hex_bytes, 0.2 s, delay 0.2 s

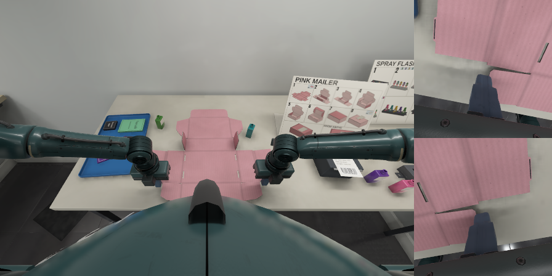R 212 555 255, 0 100 0, 100 0 1, 0. L -178 554 249, 0 100 0, 100 0 1, 0. Base. Head 0 50. Camera 597, 0 77 64, 100 0 0

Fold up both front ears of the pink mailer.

7FE80F889800800800FFF7F77F9891800800800FFF800800800800800
